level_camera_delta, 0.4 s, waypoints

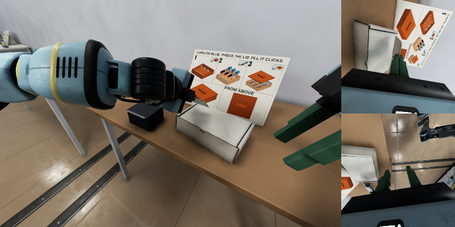R 182 151 129, -34 93 13, -37 0 -93, 44. L 71 198 383, 55 51 66, 32 -86 39, 0. Base. Head 10 35. Camera 1175, 0 57 82, 100 0 0

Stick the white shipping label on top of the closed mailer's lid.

R500500500 L583499492501506499500 B500500500 E500500
